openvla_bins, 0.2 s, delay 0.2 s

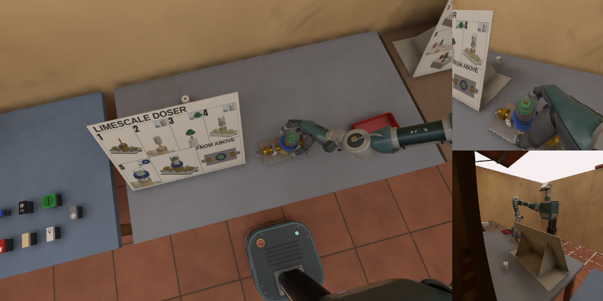R 219 -29 788, -51 41 76, -34 -90 26, 73, tips 15 3 125, 24 91 125, 6 90 126, -10 40 66, -22 39 59. Base. Camera 832, -1 -27 -96

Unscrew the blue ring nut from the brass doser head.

128 128 128 128 136 155 194 128 128 128 128 128 128 128 128 128 128 128 128 128 128 128 128 128 128
